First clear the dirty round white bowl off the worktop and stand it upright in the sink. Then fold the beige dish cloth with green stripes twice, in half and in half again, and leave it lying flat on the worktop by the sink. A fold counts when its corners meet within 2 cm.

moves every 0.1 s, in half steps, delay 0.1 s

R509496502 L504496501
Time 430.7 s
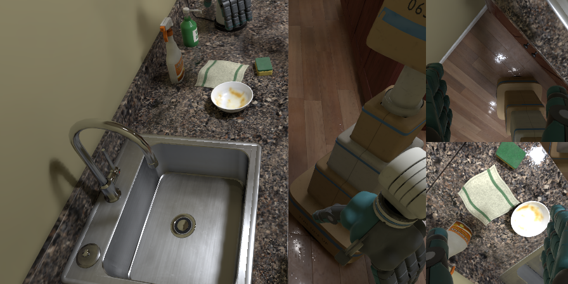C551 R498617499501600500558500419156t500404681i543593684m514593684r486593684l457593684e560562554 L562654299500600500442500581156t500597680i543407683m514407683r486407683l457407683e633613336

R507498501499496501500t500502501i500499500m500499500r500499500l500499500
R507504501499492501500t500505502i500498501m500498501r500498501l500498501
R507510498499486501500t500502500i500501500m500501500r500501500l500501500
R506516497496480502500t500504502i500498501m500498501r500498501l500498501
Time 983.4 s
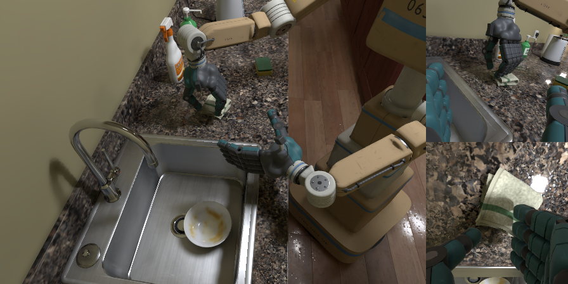C551 R480680447509600500600491501050t500460680i543537684m514537684r486537684l457537684e547622487 L515665392443511581578477558156t500597680i543407683m514407683r486407683l457407683e628629366

R502486513499466504500
R503490514500468506500t500496500i500503500m500503500r500503500l500503500
R502492513500470506500t500497500
R502492513500468503500t500497500i500503500m500503500r500503500l500503500
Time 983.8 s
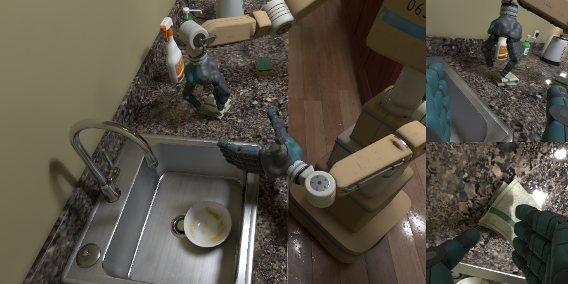C551 R479678449506600501597494523055t500458680i543539684m514539684r486539684l457539684e548623489 L515665392443511581578477558156t500597680i543407683m514407683r486407683l457407683e628629366

R502494513500468503500
R502496513500468503500t500497500i500503500m500503500r500503500l500503500
R502496513499468501500i500502500m500502500r500502500l500502500
R500496511499468501500t500497500i500502500m500502500r500502500l500502500
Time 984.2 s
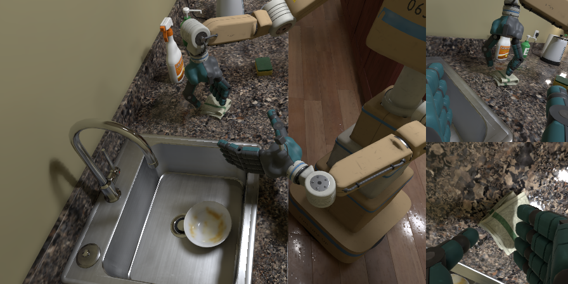C551 R479678452504600502588496547060t500456680i543542684m514542684r486542684l457542684e548624491 L515665392443511581578477558156t500597680i543407683m514407683r486407683l457407683e628629366

R500496511499468501500
R502496513499466501500t500498500i500502500m500502500r500502500l500502500
R502496513499466501500
R502498513499468501500t500498500i500502500m500502500r500502500l500502500
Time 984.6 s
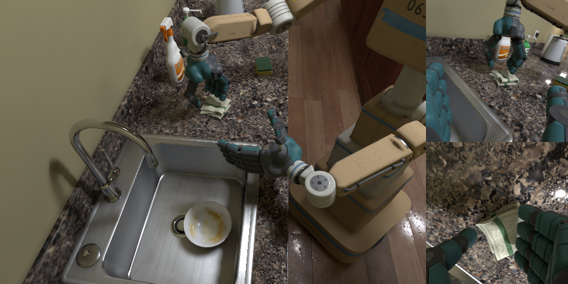C551 R478678454503600502574497568063t500454680i543543684m514543684r486543684l457543684e549624494 L515665392443511581578477558156t500597680i543407683m514407683r486407683l457407683e628629366

R502496510499468501500
R503498511500468500500t500497500i500502500m500502500r500502500l500502500
R502500513500468500500t500498500
R503500514499468501500t500498500i500502500m500502500r500502500l500502500
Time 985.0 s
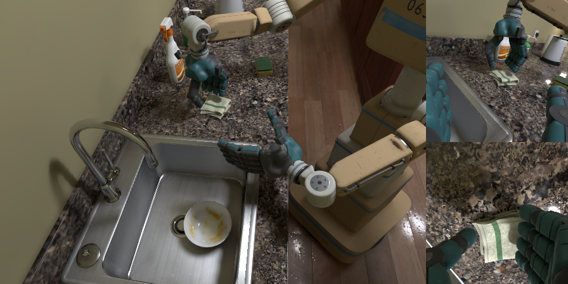C551 R478678457502600502555497584067t500452680i543545684m514545684r486545684l457545684e549624496 L515665392443511581578477558156t500597680i543407683m514407683r486407683l457407683e628629366

R502500513499468501500
R500500511499470501500t500498500i500502500m500502500r500502500l500502500
R502500510499472501500
R503498508499476501500i500501500m500501500r500501500l500501500
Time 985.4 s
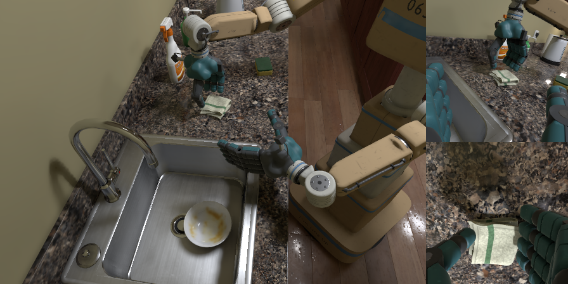C551 R478679460501600501531499595070t500451680i543547683m514547683r486547683l457547683e550624499 L515665392443511581578477558156t500597680i543407683m514407683r486407683l457407683e628629366

R503496506500482500500
R503494503500490500500
hold
hold
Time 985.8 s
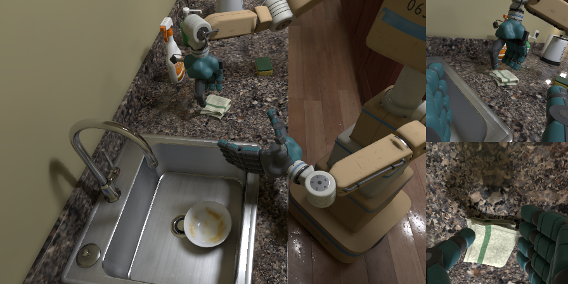C551 R477679461500600501522499598070t500451680i543547683m514547683r486547683l457547683e550624500 L515665392442511581578477558156t500597680i543407683m514407683r486407683l457407683e628629366

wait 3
R501498499
hold
R503496500
hold
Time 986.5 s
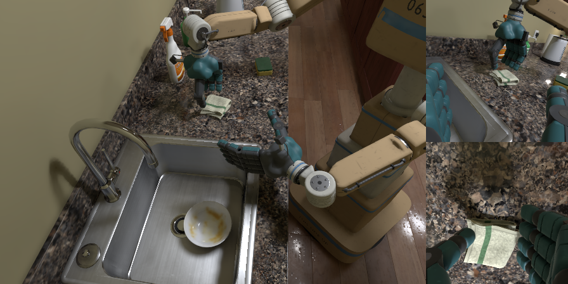C551 R477680460501600501522499598070t500451680i543547683m514547683r486547683l457547683e550624500 L515665392442511581578477558156t500597680i543407683m514407683r486407683l457407683e628629366

hold
R503494500500494500500i500499500m500499500r500499500l500499500
R500496500500490500500t500502500i500497500m500497500r500497500l500497500
R497496500499484501500t500501500i500499500m500499500r500499500l500499500
R497496497499480501500
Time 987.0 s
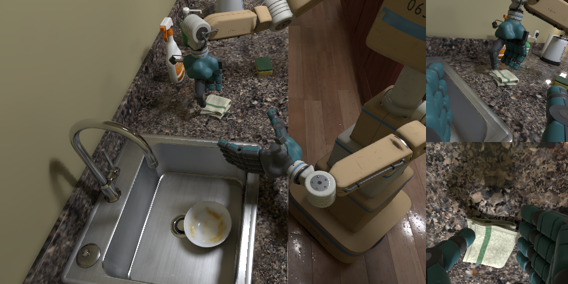C551 R477680460501600501517499599069t500451680i543546683m514546683r486546683l457546683e550624500 L515665392442511581578477558156t500597680i543407683m514407683r486407683l457407683e628629366

R496494496499474501500t500505500i500496500m500496500r500496500l500496500
R496494496500470500500i500495500m500495500r500495500l500495500
R496494496500470500500t500505500i500495500m500495500r500495500l500495500
R496496496499470501500t500505500i500495500m500495500r500495500l500495500
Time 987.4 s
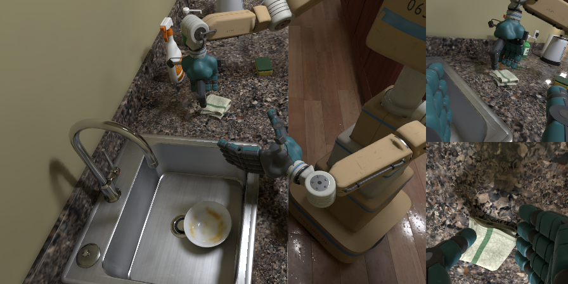C551 R475680460500600500496500600062t500454680i543542684m514542684r486542684l457542684e548623498 L515665392442511581578477558156t500597680i543407683m514407683r486407683l457407683e628629366

R497496497499470501500t500505500i500495500m500495500r500495500l500495500
R497496497499472501500t500507500i500495500m500495500r500495500l500495500
R497494497499472501500t500505500i500495500m500495500r500495500l500495500
R498496496499470499500t500507500i500495500m500495500r500495500l500495500
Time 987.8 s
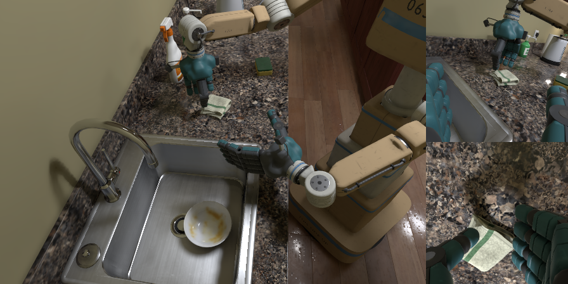C551 R473680459500600499474501597052t500459680i543537684m514537684r486537684l457537684e548622497 L515665392442511581578477558156t500597680i543407683m514407683r486407683l457407683e628629366

R500496497499470499500t500505500i500495500m500495500r500495500l500495500
R500496497497470500500t500505500i500495500m500495500r500495500l500495500
R501498499494472497500t500505500i500495500m500495500r500495500l500495500
R501500499491474495500t500505500i500495500m500495500r500495500l500495500
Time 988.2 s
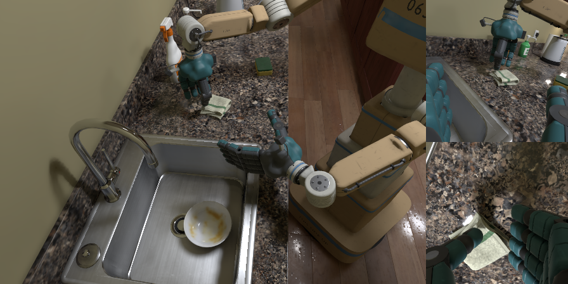C551 R472680458501600497452503588041t500464680i543531684m514531684r486531684l457531684e547621496 L515665392442511581578477558156t500597680i543407683m514407683r486407683l457407683e628629366

R501504499488478495500t500505500i500496500m500496500r500496500l500496500
R501506499488482495500t500501500i500499500m500499500r500499500l500499500
R503504500491488495500t500501500
R503500500493492496500t500502500i500499500m500499500r500499500l500499500
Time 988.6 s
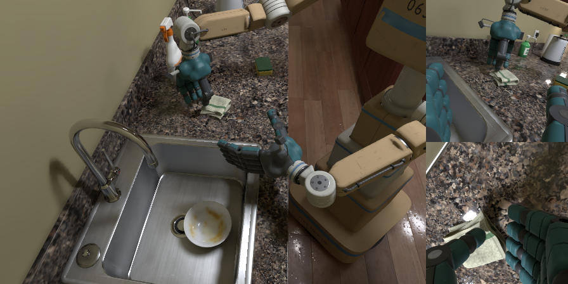C551 R472682458507599490439512578033t500468680i543527683m514527683r486527683l457527683e545618496 L515665392442511581578477558156t500597680i543407683m514407683r486407683l457407683e628629366

Rt500501500i500499500m500499500r500499500l500499500
hold
hold
hold
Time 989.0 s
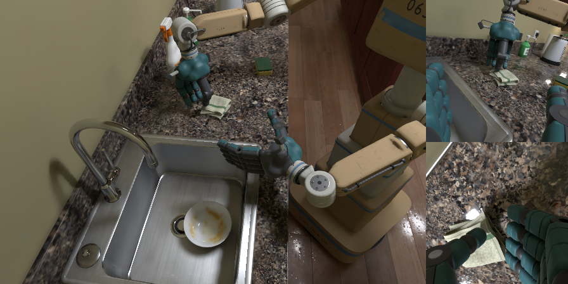C551 R472682458509599488437515576032t500469680i543526683m514526683r486526683l457526683e544618496 L515665392442511581578477558156t500597680i543407683m514407683r486407683l457407683e628629366

R503504500497504497500
R503510500494506495500
R504510498494508495500
R506506497496508496500
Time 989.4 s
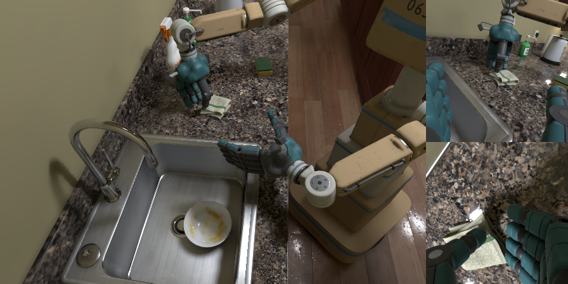C551 R472684458511598485440519578031t500469680i543526683m514526683r486526683l457526683e544617495 L515665392442511581578477558156t500597680i543407683m514407683r486407683l457407683e628629366

R508506500497508497500
R507506501499510499500
R507504504499508499500
R507502501497504500500
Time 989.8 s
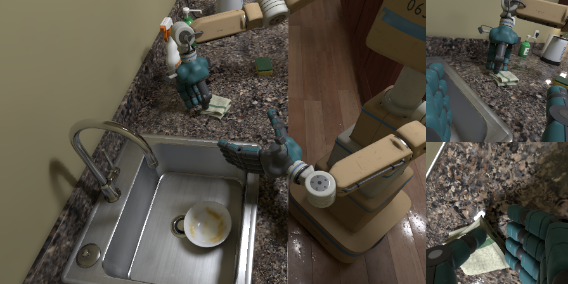C551 R472687457513598482446522581031t500469680i543526683m514526683r486526683l457526683e544616495 L515665392442511581578477558156t500597680i543407683m514407683r486407683l457407683e628629366

R507500501499502501500
hold
hold
R506500500503502508500
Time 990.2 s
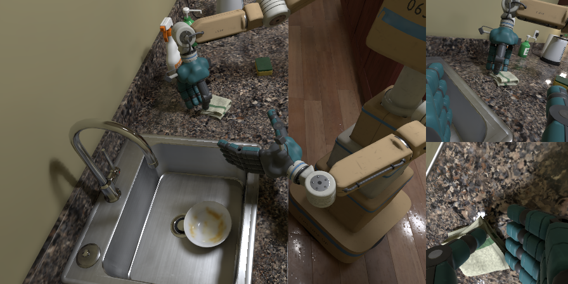C551 R472687458512597481447522582031t500469680i543526683m514526683r486526683l457526683e544617496 L515665392442511581578477558156t500597680i543407683m514407683r486407683l457407683e628629366

R507502498504504517500
R508502500503502514500
R507502498
hold
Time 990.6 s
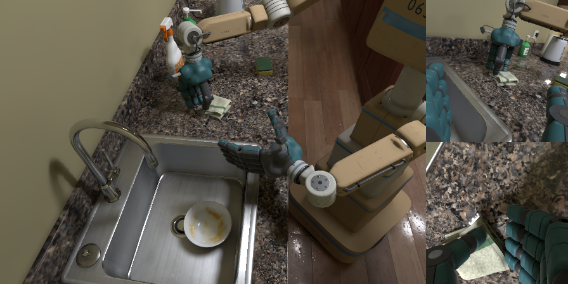C551 R472687458504599484446515583031t500469680i543526683m514526683r486526683l457526683e547621499 L516665392443511581578477558156t500597680i543407683m514407683r486407683l457407683e627629366

hold
R504504498504500504500
R506506497509502508500
R506506497507506507500i500501500m500501500r500501500l500501500
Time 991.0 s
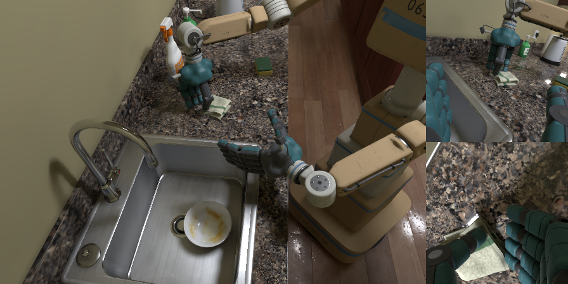C551 R472688457503599487446512583031t500469680i543525683m514525683r486525683l457525683e548621498 L515665392443511581578477558156t500597680i543407683m514407683r486407683l457407683e627629365

R504504498503510506500t500499500i500503500m500503500r500503500l500503500
R503504497502512504500t500497500i500505500m500505500r500505500l500505500
R503504497503512503500t500496500l500505500
Rl500505500
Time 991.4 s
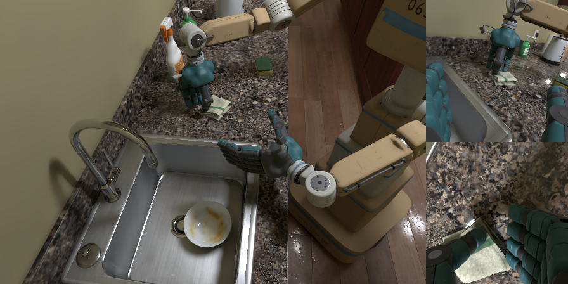C551 R472688457500600490452508587034t500469680i543528683m514528683r486528683l457528683e549623498 L516665392443511581578477558156t500597680i543407683m514407683r486407683l457407683e627629366

R504504498t500496501
Rt500496501
Rt500495502l500503501
hold
Rt500495502l500503501
hold
Rt500495501l500503501
R506502500
R503494500
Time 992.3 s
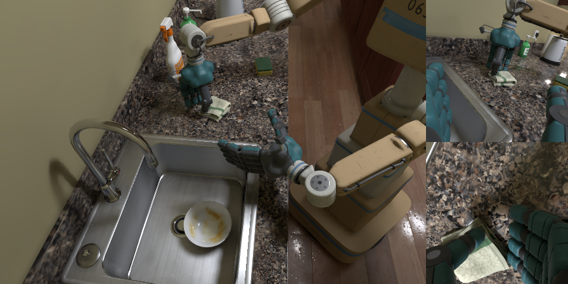C551 R472688457499600490454508588039t500466680i543531683m514531683r486531683l457531683e549623497 L516665392443511581578477558156t500597680i543407683m514407683r486407683l457407683e627629366

R501486501501502501500t500494501i500502500m500502500r500502500l500505501
R501476501501506501500l500503500
R506472503504512501500t500492500i500505500m500505500r500505500l500505500
R513470507508520500500l500505500
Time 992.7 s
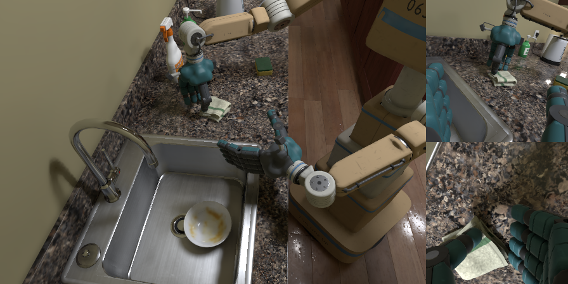C551 R471684457498600492458507590047t500461681i543533683m514533683r486533683l457533683e549623498 L515665392443511581578477558156t500597680i543407683m514407683r486407683l457407683e628629366

R520474511510528498500t500497499i500504500m500504500r500504500
R523480510508530497500t500497499i500506500m500506500r500506500l500506500
R522486509507530498500
R516490506507528498500t500496500i500506500m500506500r500506500l500506500
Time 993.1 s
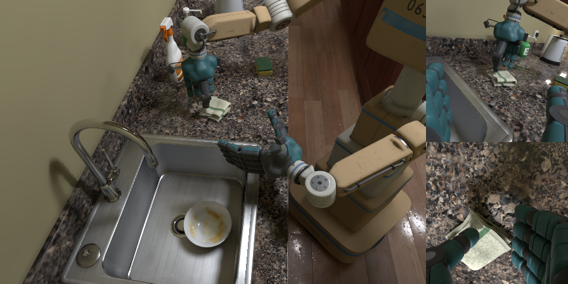C551 R475681459499600498476502597056t500457680i543538683m514538683r486538683l457538683e549624499 L516665392443511581578477558156t500597680i543407683m514407683r486407683l457407683e628629366

R513494507507528498500
R512496505506530500500t500497500i500504500m500504500r500504500l500504500
R514496505504530498500t500496500i500504500m500504500r500504500l500504500
R513496504504530498500
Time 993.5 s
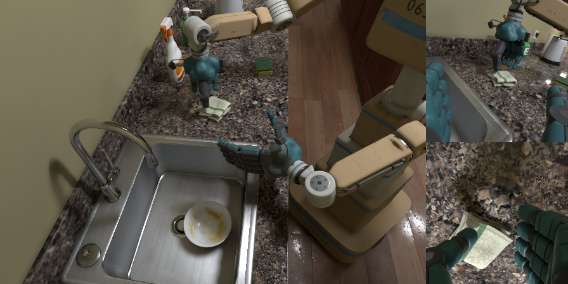C551 R478680460500600503501497600065t500454680i543544683m514544683r486544683l457544683e550625499 L515665392443511581578477558156t500597680i543407683m514407683r486407683l457407683e627629366

R511496502504528501500t500496500i500503500m500503500r500503500l500503500
R510496501504526501500
R509496502503522500500
R506496500503516500500i500501500m500501500r500501500l500501500
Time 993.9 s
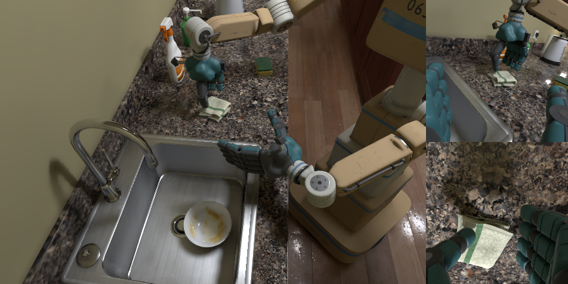C551 R479680461501600506521494598070t500451680i543546683m514546683r486546683l457546683e551625498 L515665392443511581578477558156t500597680i543407683m514407683r486407683l457407683e627629366

R506496500501510499500
R504496498500504500500
hold
hold
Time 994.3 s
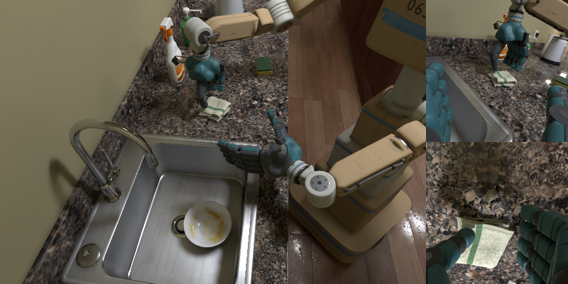C551 R479680461501600506526494596071t500450680i543547683m514547683r486547683l457547683e551625498 L515665392442511581578477558156t500597680i543407683m514407683r486407683l457407683e627629366

Rt500502500i500498500m500498500r500498500l500498500
R501498499507500498500t500501500i500499500m500499500r500499500l500499500
R498500493514502497500
R498500487518502495500t500501500
R498502490518502495500
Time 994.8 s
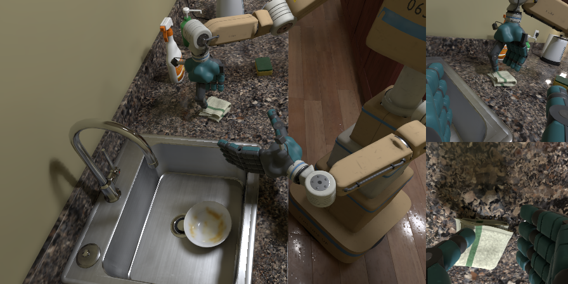C551 R479681461503599511526489596070t500451680i543546683m514546683r486546683l457546683e550625494 L515665392442511581578477558156t500597680i543407683m514407683r486407683l457407683e628629366

R500504494517502496500
R504504498513500498500
R507502498507500498500
R506506500503500500500
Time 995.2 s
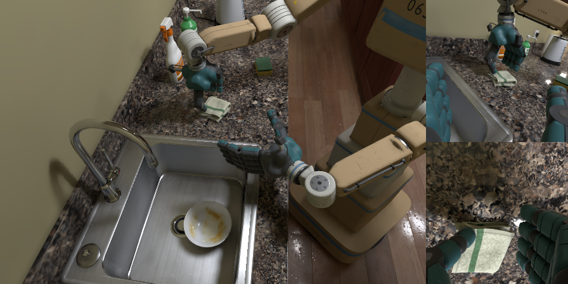C551 R478683459507597523526476594069t500451680i543546683m514546683r486546683l457546683e548622484 L515665391442511581578477558156t500597680i543407683m514407683r486407683l457407683e628629366

R503506500
hold
Ri500499500m500499500r500499500l500499500
R504500501
